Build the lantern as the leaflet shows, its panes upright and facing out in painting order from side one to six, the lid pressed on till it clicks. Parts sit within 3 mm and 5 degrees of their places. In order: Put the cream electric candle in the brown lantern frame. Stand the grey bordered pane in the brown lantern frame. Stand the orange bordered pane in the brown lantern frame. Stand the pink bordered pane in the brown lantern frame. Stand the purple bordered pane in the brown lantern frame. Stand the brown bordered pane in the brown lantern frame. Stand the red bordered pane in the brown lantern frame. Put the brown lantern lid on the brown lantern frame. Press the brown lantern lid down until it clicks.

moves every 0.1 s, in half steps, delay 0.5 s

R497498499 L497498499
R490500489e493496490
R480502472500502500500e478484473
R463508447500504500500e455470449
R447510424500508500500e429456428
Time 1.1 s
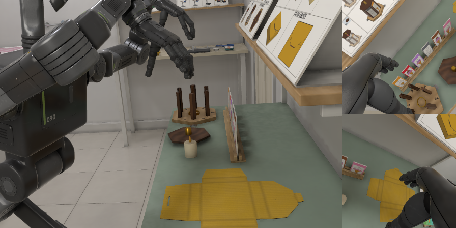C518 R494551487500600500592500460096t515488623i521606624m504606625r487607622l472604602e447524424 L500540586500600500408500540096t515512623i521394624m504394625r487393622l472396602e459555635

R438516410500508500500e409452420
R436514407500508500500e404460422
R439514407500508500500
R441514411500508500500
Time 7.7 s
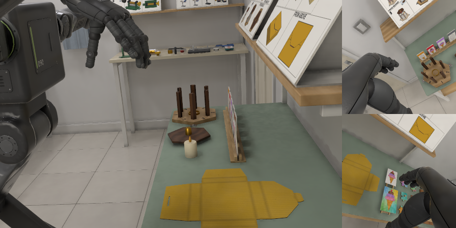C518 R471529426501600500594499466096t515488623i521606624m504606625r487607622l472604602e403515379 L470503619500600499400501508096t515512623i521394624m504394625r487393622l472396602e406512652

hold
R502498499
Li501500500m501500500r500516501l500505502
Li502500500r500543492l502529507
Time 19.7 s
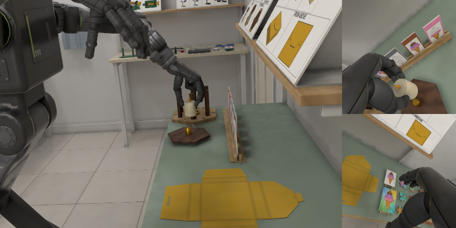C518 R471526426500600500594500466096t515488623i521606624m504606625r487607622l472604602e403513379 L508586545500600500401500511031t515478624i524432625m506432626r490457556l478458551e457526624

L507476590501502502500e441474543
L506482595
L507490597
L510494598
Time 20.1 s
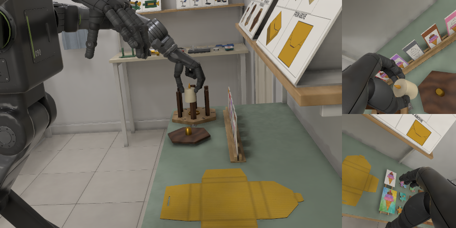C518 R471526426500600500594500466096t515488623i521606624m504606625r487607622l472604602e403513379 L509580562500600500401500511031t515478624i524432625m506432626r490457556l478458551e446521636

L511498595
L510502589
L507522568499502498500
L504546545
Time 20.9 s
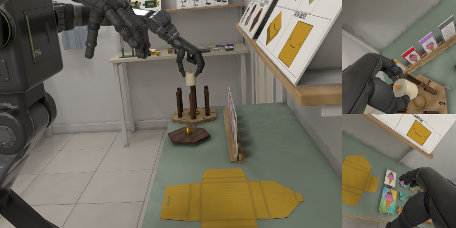C518 R471526426500600500594500466096t515488623i521606624m504606625r487607622l472604602e403513379 L512576596499600500401499512031t515478624i524432625m506432626r490457556l478458551e426517647

L498568501
L499546503
L500524500
hold
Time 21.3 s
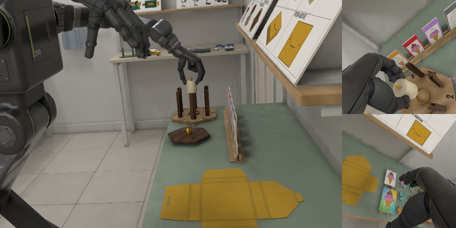C518 R471526426500600500594500466096t515488623i521606624m504606625r487607622l472604602e403513379 L513589600500600499401500513031t515478624i524432625m506432626r490457556l478458551e427520647

hold
hold
hold
hold
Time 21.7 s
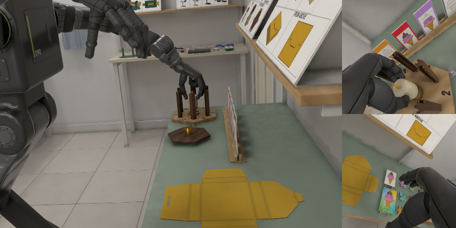C518 R471526426500600500594500466096t515488623i521606624m504606625r487607622l472604602e403513379 L512601600500600499401500513031t515478624i524432625m506432626r490457556l478458551e429523646

L499498498
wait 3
L502500499
L502504499503500501500
L502510499504500500500
L503514501504500500500
L503512501
L500508500502500499500
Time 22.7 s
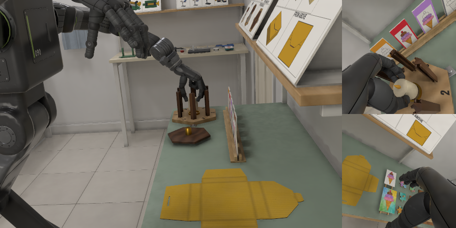C518 R471526426500600500594500466096t515488623i521606624m504606625r487607622l472604602e403513379 L512602600500600500401500513031t515478624i524432625m506432626r490457556l478458551e429523646

L500504500
hold
hold
hold
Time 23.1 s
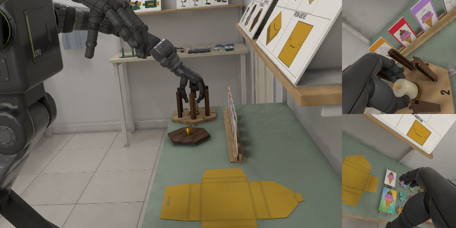C518 R471526426500600500594500466096t515488623i521606624m504606625r487607622l472604602e403513379 L513604600500600502401500513031t515478624i524432625m506432626r490457556l478458551e431524645

L497498499
hold
L497500499
L500502500
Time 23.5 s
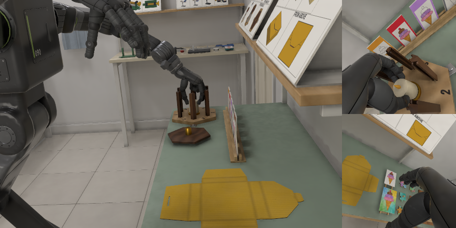C518 R471526426500600500594500466096t515488623i521606624m504606625r487607622l472604602e403513379 L513605600500600502401500513031t515478624i524432625m506432626r490457556l478458551e431524645

L500504500
L500506500
L499506498
L499506498
L500504500
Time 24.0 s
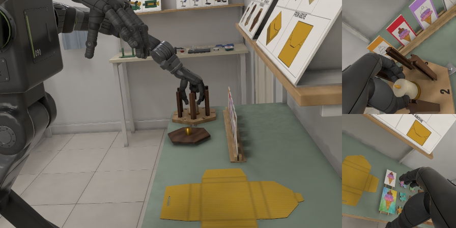C518 R471526426500600500594500466096t515488623i521606624m504606625r487607622l472604602e403513379 L513605600500600502401500513031t515478624i524432625m506432626r490457556l478458551e431524645

hold
hold
hold
L500500500
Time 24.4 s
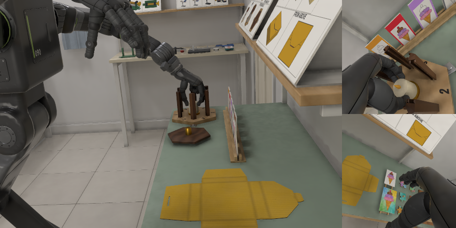C518 R471526426500600500594500466096t515488623i521606624m504606625r487607622l472604602e403513379 L513607600500600502401500513031t515478624i524432625m506432626r490457556l478458551e431525644

L500502500
hold
L499502498
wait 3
Lt500491498i499504499m500505498
L500502500t501500500i500500501m500501500
Lt500501500i500499500m500499500
Lt500501500i500498500m500498500
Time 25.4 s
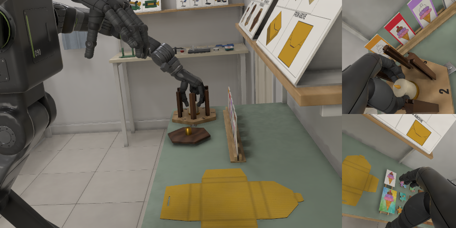C518 R471526426500600500594500466096t515488623i521606624m504606625r487607622l472604602e403513379 L513607600501600502401500513033t515479624i524432626m506431626r490457556l478458551e431525644

Lt500501500i500498499m500497500
Lt500502500i500497500m500497500
Lt500505500i500494500m500493500r500500503l500500502
Lt500503500m500495500r500501504l500501503
Lt500501500r500502507l501503504
Ll501502505
Li500499500r500500504l500500503
Lr500500502l500500503
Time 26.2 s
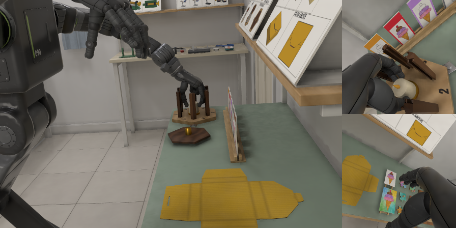C518 R471526426500600500594500466096t515488623i521606624m504606625r487607622l472604602e403513379 L513608600500600502401500513038t515481624i524429625m506428626r490457556l478458551e431525644

Lr500500502
hold
Lr500500502l500500501
L500496500l500500501
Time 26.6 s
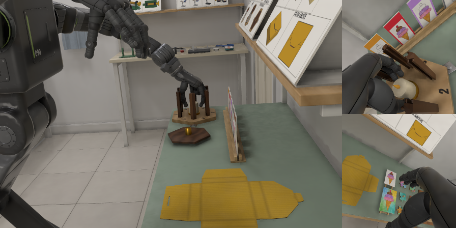C518 R471526426500600500594500466096t515488623i521606624m504606625r487607622l472604602e403513379 L513608600500600502401500513044t515483624i524424625m506424626r490459563l479461556e431525644

L500480500
L502460499
L502432499498500501500
L502412499
L502402499496500502500
L505408493
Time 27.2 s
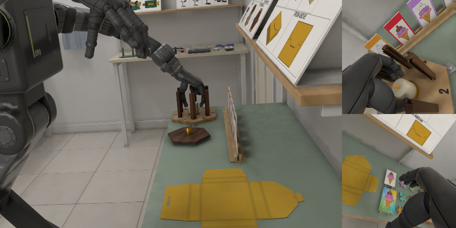C518 R471526426500600500594500466096t515488623i521606624m504606625r487607622l472604602e403513379 L513607600500600502401500513044t515483624i524424625m506423626r490459566l478461559e431525644

L515432471
L527458442498498501500e544496481
L536480420e564498471
L541490411
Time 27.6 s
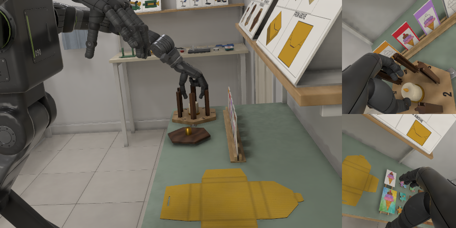C518 R471526426500600500594500466096t515488623i521606624m504606625r487607622l472604602e403513379 L513594600500600502401500513044t515483624i524424625m506423626r490459566l478461559e428520646

L538492410
L538490410500498500500
L542494413
L544502412
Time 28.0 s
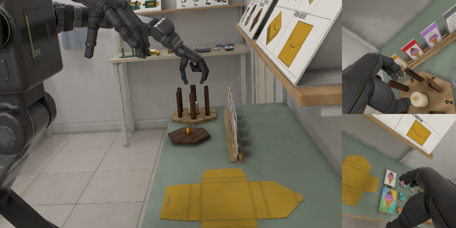C518 R471526426501600500594499466096t515488623i521606624m504606625r487607622l472604602e403513379 L516583593499600500401500512044t515483624i524424625m506423626r490459566l478461559e434519644

L544510414
L544516416499498498500
L545518415e562512427
L547520414
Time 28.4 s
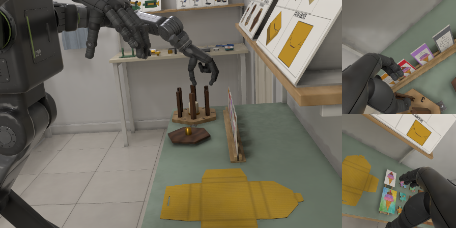C518 R471526426500600500594500466096t515488623i521606624m504606625r487607622l472604602e403513379 L524581576499600500401499511044t515483624i524424625m506423626r490459566l478461559e448520635

L548516416
L542516422502498499500
L533512439
L522510458
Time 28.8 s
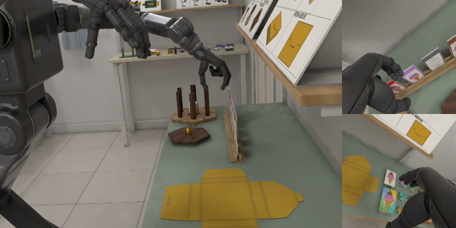C518 R471526426500600500594500466096t515488623i521606624m504606625r487607622l472604602e403513379 L532584560499600500401499511044t515483624i524424625m506423626r490459566l478461559e460524622

L511504481
hold
L498498501
hold
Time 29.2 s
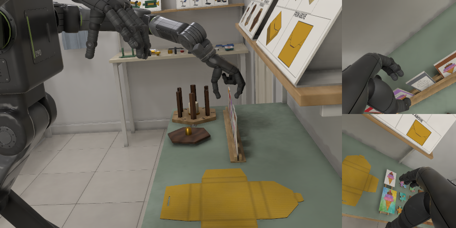C518 R471526426500600500594500466096t515488623i521606624m504606625r487607622l472604602e403513379 L541587544499600500400499510044t515483624i524424625m506423626r490459566l478461559e469526607

hold
hold
hold
L497498504
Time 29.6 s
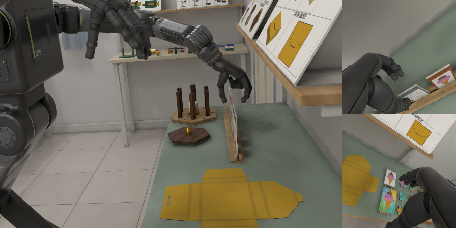C518 R471526426500600500594500466096t515488623i521606624m504606625r487607622l472604602e403513379 L543588540499600500400499510044t515483624i524424625m506423626r490459566l478461559e470527604

hold
L497498504
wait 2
L498502501t500494500i500505500m500507499
L498506501t500489500i500511500m500512499
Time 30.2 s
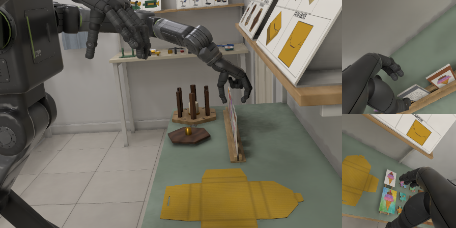C518 R471526426500600500594500466096t515488623i521606624m504606625r487607622l472604602e403513379 L543588540500600500400500510044t515483624i524424625m506423626r490459566l478461559e470527604

L498514501t500488500i500511500m500513500
L497518504t500499500i499500500m500501500
L497520504t501493498i499503499m500503499r500500499l500500499
L497520504t500497500i500504500m500502500r500501500l501500500
L498520501t500496499i500503500m500504499
L498522501t500492498i500504499m500505498r500500498l500500498e500506496
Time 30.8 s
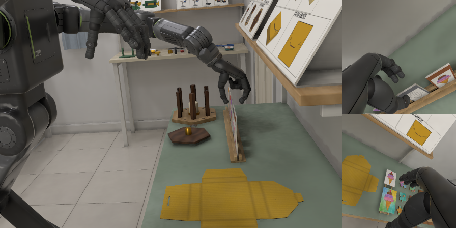C518 R471526426500600500594500466096t515488623i521606624m504606625r487607622l472604602e403513379 L543590540500600500400500510025t515474625i524433625m506434625r490459566l478461559e470528604

L498516501t500499500i500502500m500501500r499500500l500500501
L498510501t500497500i500502500m500501500r500500499l500500501
Lt500504502i500499501m500498502r500500501
Lt500500501i501500500m500501500
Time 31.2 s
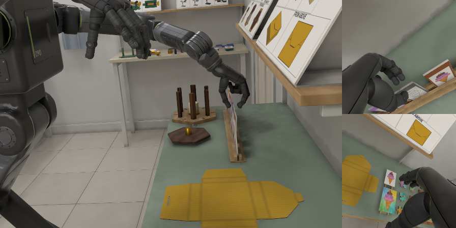C518 R471526426500600500594500466096t515488623i521606624m504606625r487607622l472604602e403513379 L543594540500600500400500509018t515469624i523436625m506437625r490460566l479461559e470530604

Lt501493498i500504499m500504499r500499498l500500498
Lt500501500i500501500m501500500r500500501l501500500
Lm500498501r500500501l500500501
Lt499500501i500502501m500503501l500500501
